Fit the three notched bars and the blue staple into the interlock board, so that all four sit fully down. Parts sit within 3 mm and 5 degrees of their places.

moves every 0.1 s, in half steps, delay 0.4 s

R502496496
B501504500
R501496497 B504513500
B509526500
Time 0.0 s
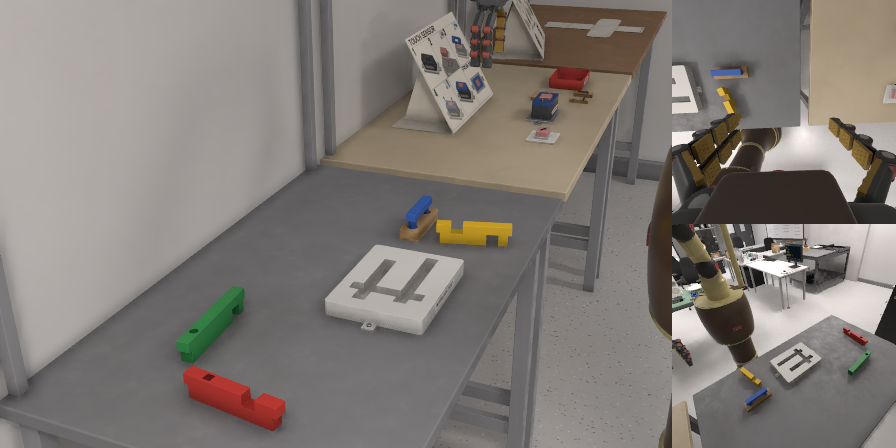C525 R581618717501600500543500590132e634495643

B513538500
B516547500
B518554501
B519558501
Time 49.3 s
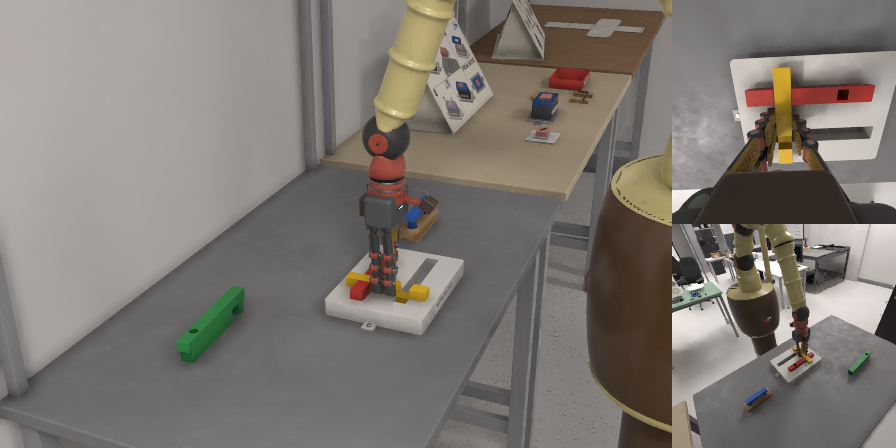C525 R516688596501600500543500590023e557523579

hold
hold
hold
hold
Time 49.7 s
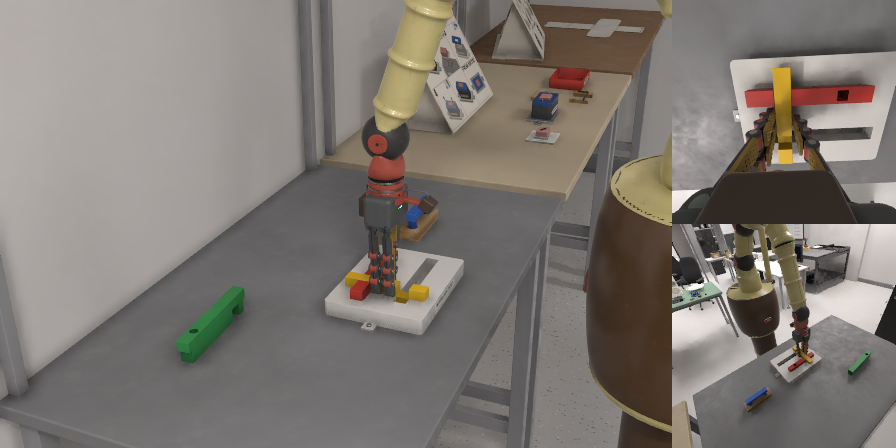C525 R516689596501600500543500590033e557523579

hold
R503484501
R503468501
R501450502
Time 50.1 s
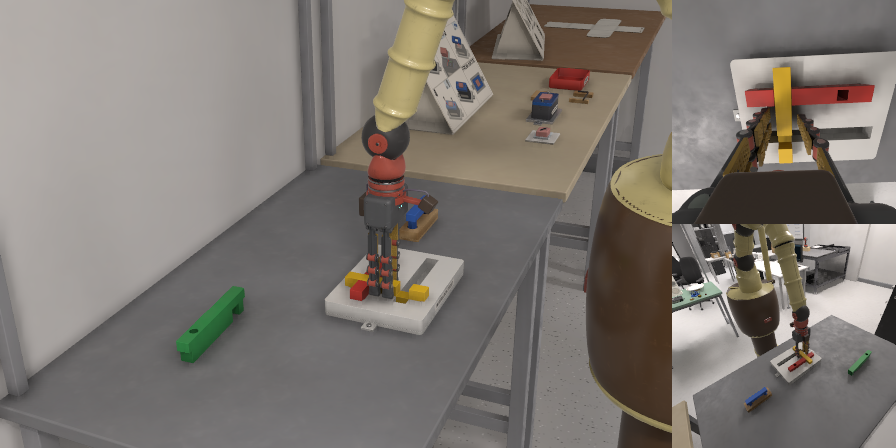C525 R516688596501600500543500591043e557523579

R500442500
R483442496500506500500
R467452490500514500500
R452466488500524500500
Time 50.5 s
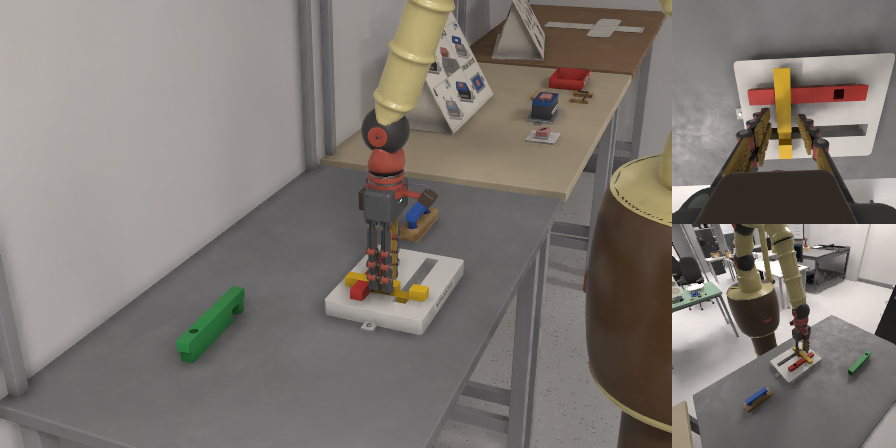C525 R516683596501600500542500591043e559518578

R448480486499532498500
R442486485500536500500
R441488486498536501500
R444492484498536501500
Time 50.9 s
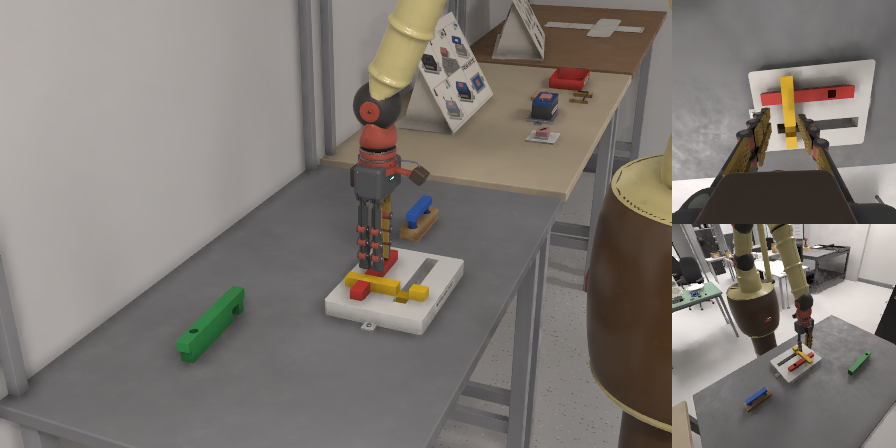C525 R511673595501600500549500587043e561513575

R444492484501536502500
R446494483501536502500
R441496483499536503500
R441496483498536501500
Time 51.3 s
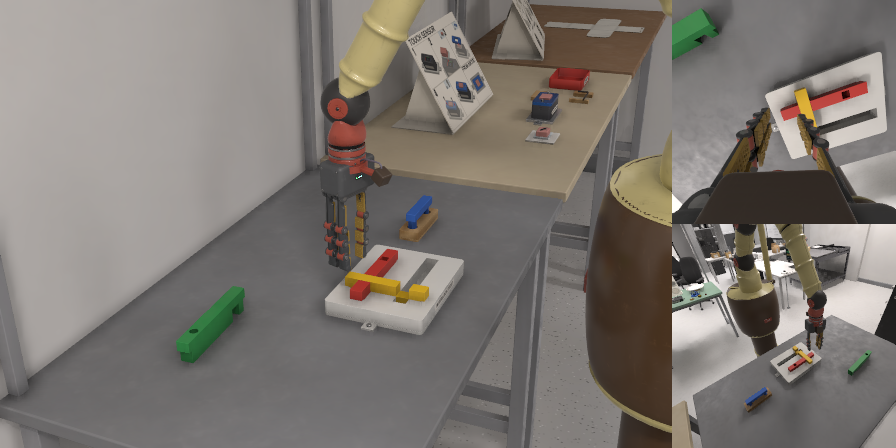C525 R496671591501600499573499569043e556516571

R442498485498536501500
R441496486501536502500
R442498485501536502500
R440498482499536503500
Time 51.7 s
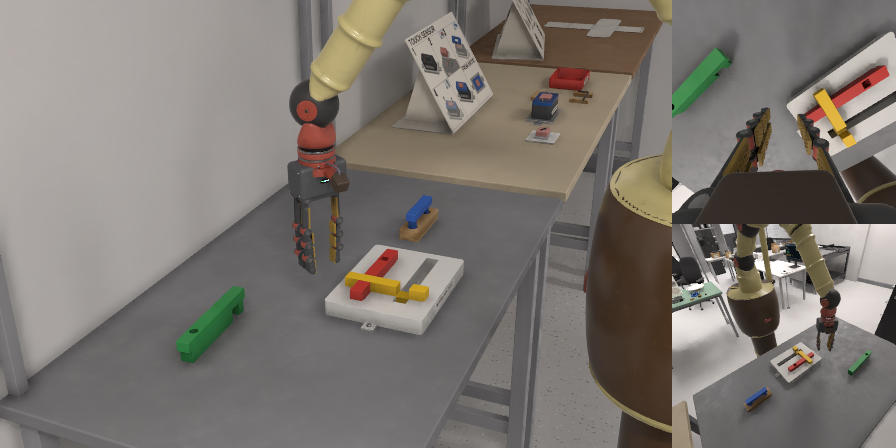C525 R483671587501600499589499546043e550521568

R443500482499536503500
R444500484501536502500
R444500484500536500500
R443502482499536503500
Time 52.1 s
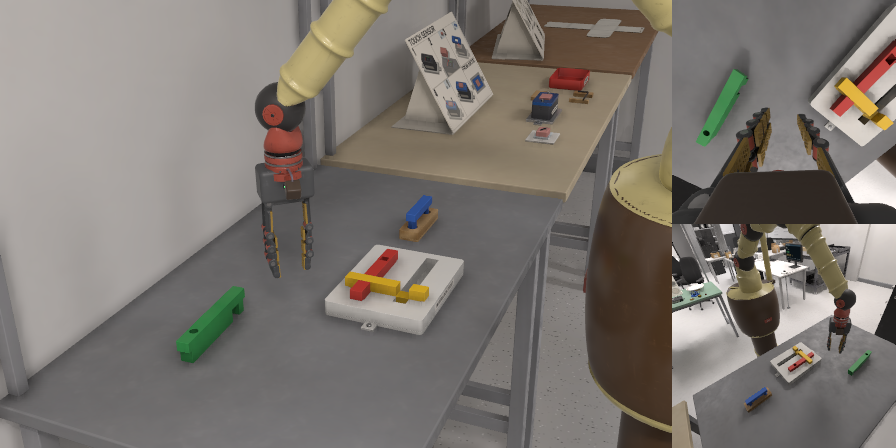C525 R470671584501600499598499520043e544528566

R441504483499536503500
R444506484499536503500
R444508484501536502500
R449518483501530502500
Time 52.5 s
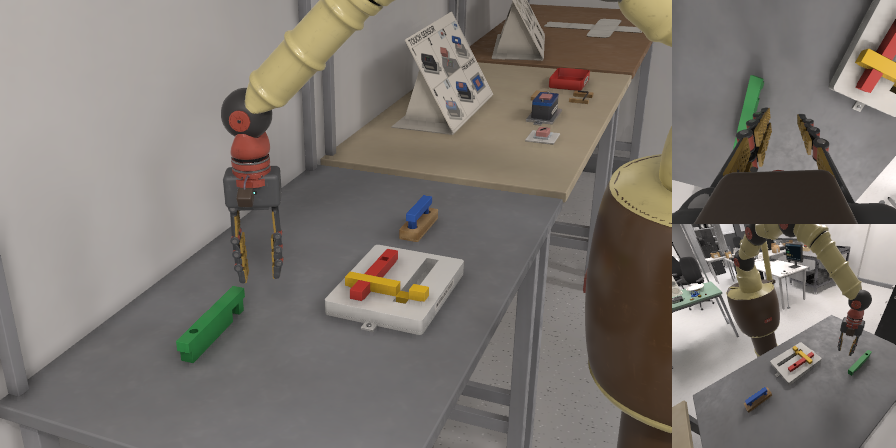C525 R458672581501600500600499496043e540534564

R454526485499520503500
R468526487499510503500
R480518491
R493508497
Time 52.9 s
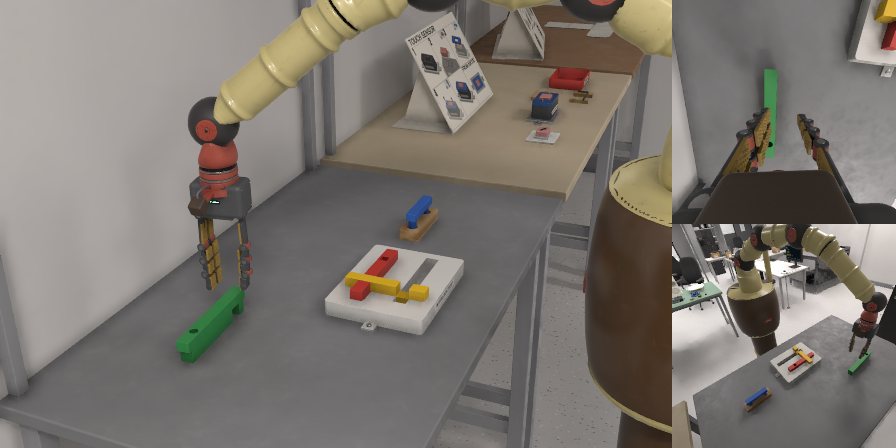C525 R444675576501600500594499467043e533549561

hold
hold
R503494501
hold
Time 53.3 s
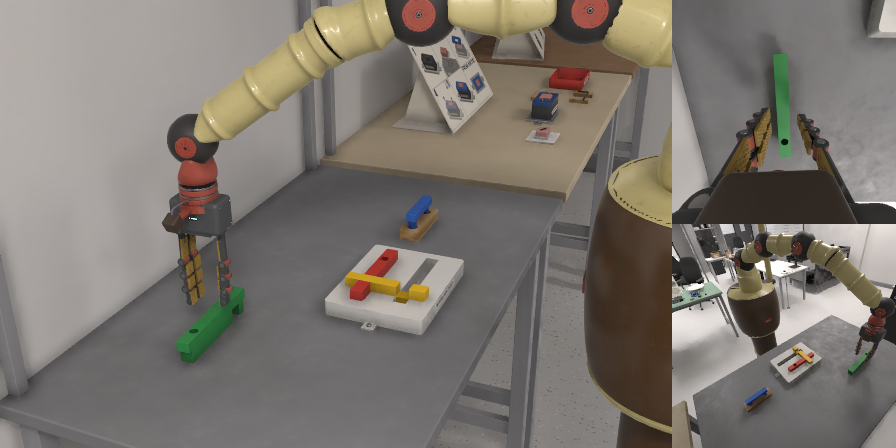C525 R438680574500600500593500463043e530558560

hold
hold
hold
hold
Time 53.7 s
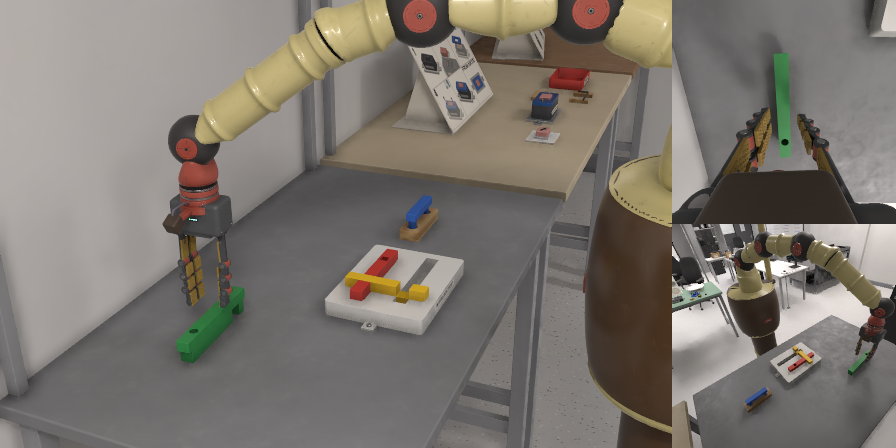C525 R438680574500600500593500463043e530557560

R504502502
R504510502
R504518502
R503522501
R506526501
R504524499
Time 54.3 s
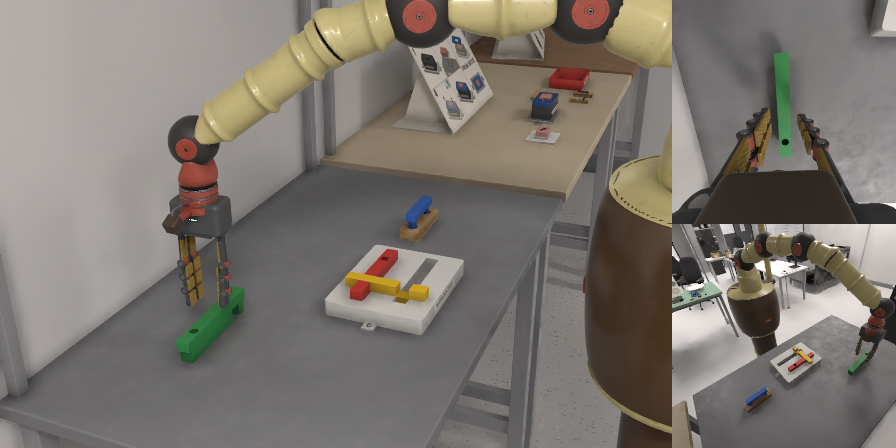C525 R438681574500600500593500463043e530558560

R504518502
R504512502
hold
R504498499
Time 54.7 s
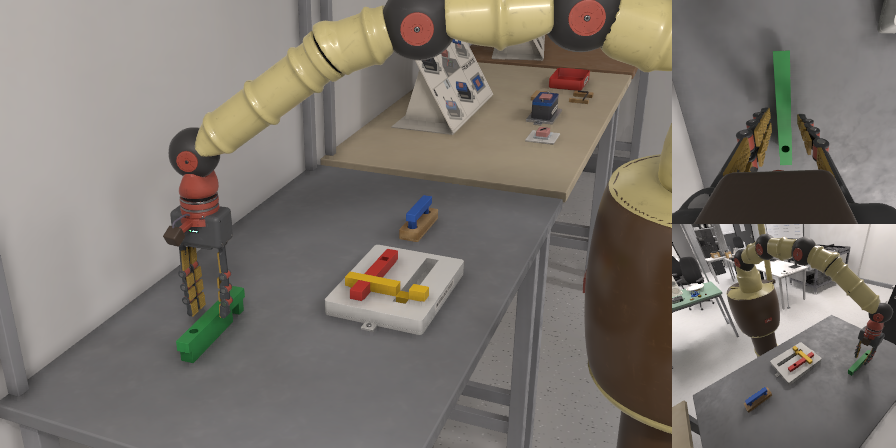C525 R438686575500600500593500463043e529562560

hold
hold
hold
hold
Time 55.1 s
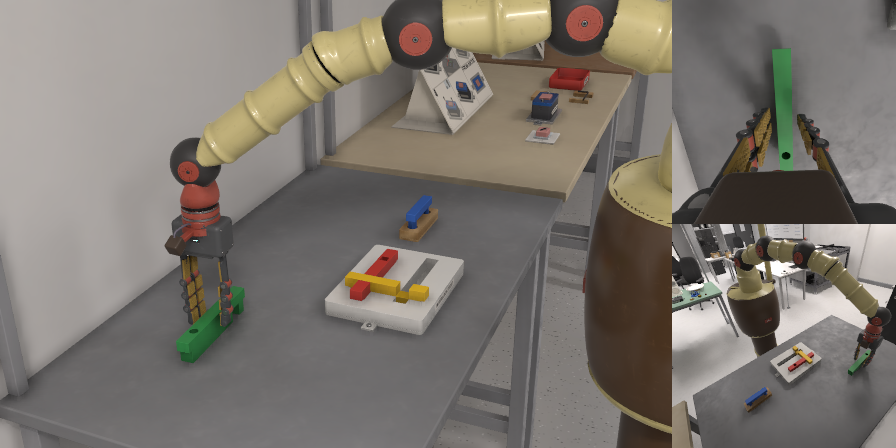C525 R438690575500600500593500463043e529565560

hold
R506494501
hold
hold
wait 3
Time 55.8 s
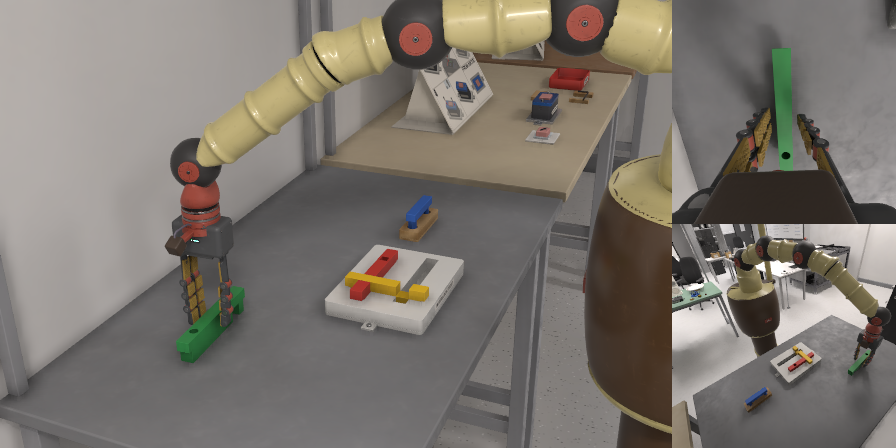C525 R438690575500600500593500463043e529565560

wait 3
R504498499500500500493
R504500499500500500460
R504500499500500500460
R503496501500500500460
R504494502500500500462
hold
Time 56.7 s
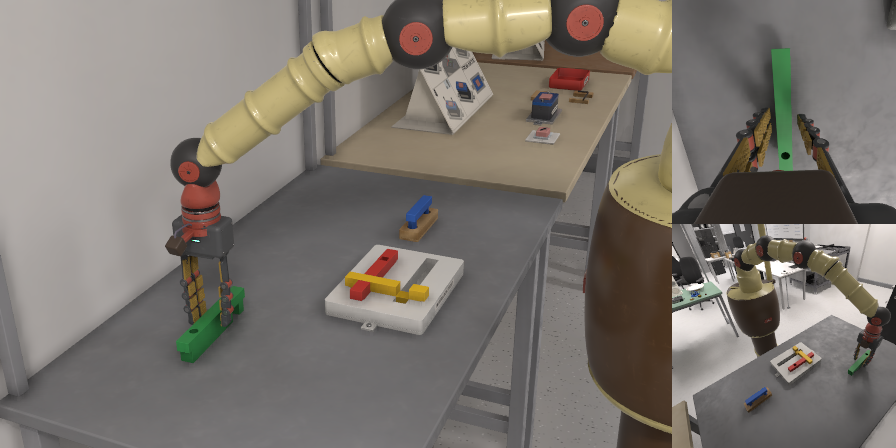C525 R438690575500600500593500463043e529565560

hold
R504496499
hold
hold
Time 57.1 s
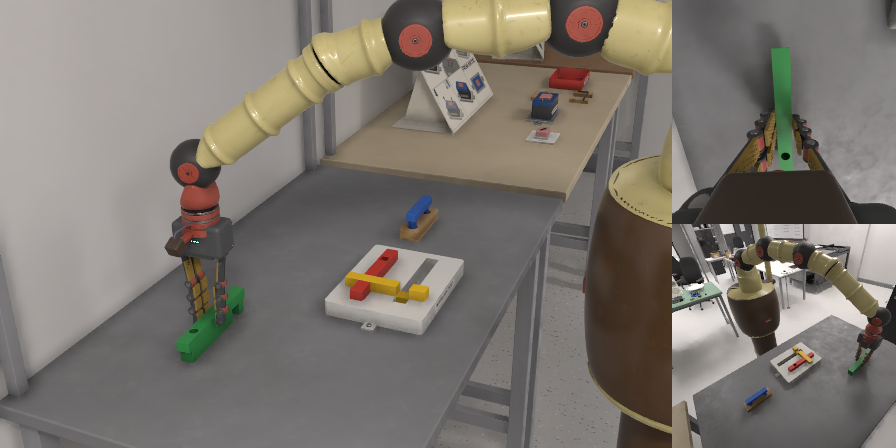C525 R438690575500600500593500463024e529566560

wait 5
R503486501
R503476501
R503464501
R506456501
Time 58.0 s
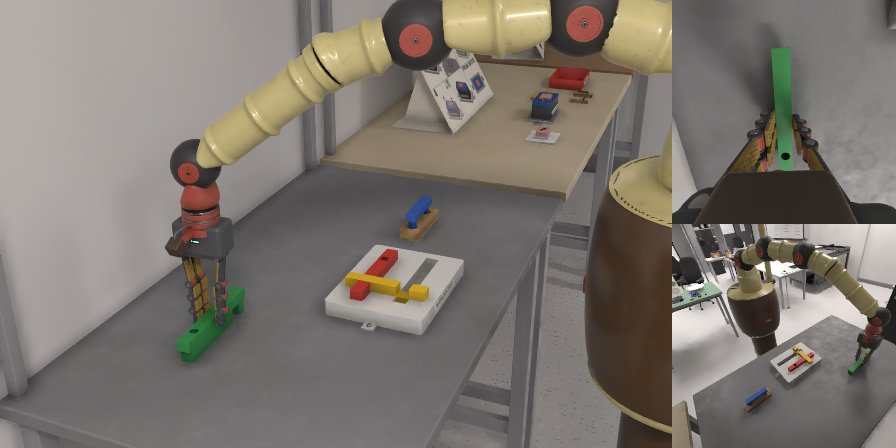C525 R438690575500600500593500463023e529566560

R504452502
R506454501
R514458503499494498500
R520460506500488500500
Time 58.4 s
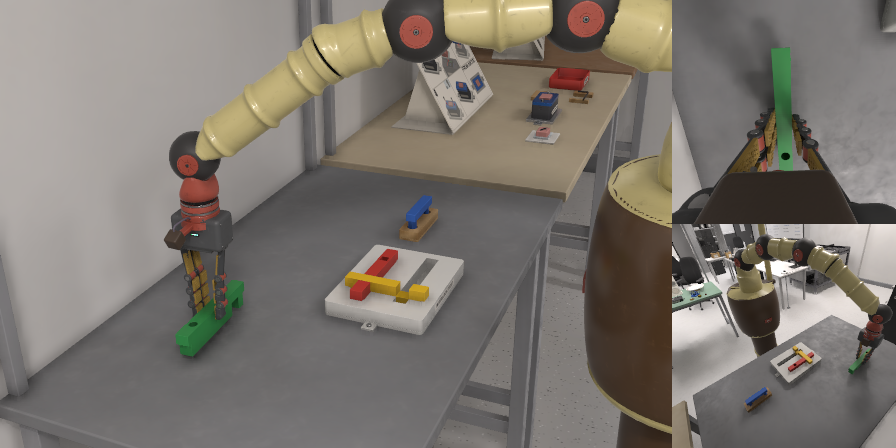C525 R438686575500600500593500463023e529563560

R530466509500478500500
R536472512500468500500
R538476514499462498500
R539482513499462498500
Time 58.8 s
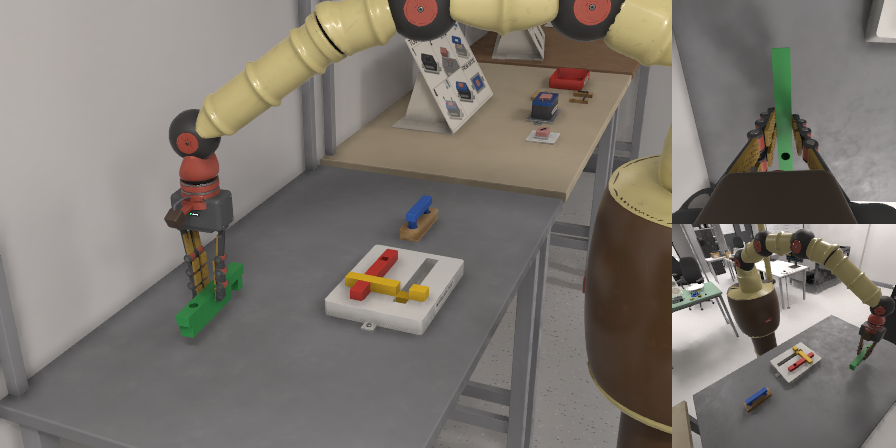C525 R439677575500600500594500466023e530555560

R538484514500464500500
R540486514500464500500
R539486515500462500500
R540490514500462500500
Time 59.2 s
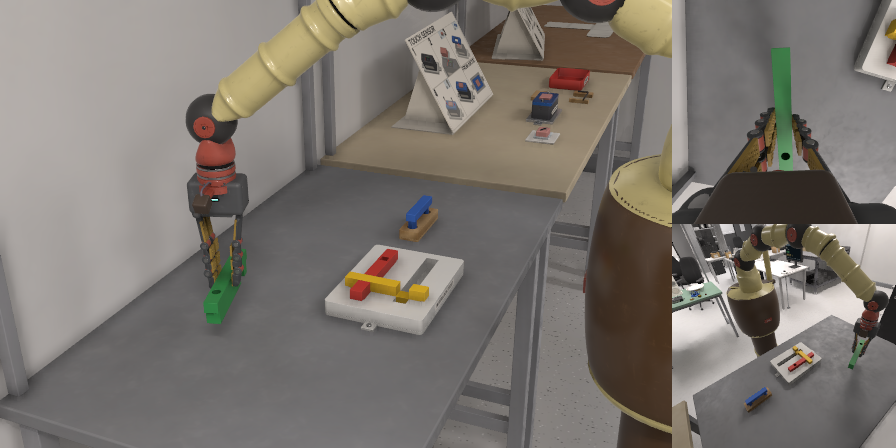C525 R446672577500600499599500490023e534545561

R539490513500464500500
R542490513501464497500
R543490515501464497500
R541492516500462500500
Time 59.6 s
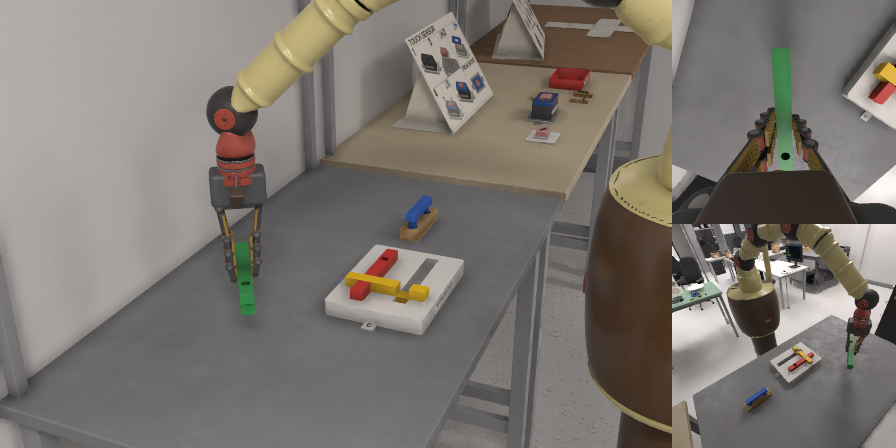C525 R454670580499600499598501518023e538537563

R540494514500462500500
R542492513499464498500
R542492513499464498500
R541494516500464500500
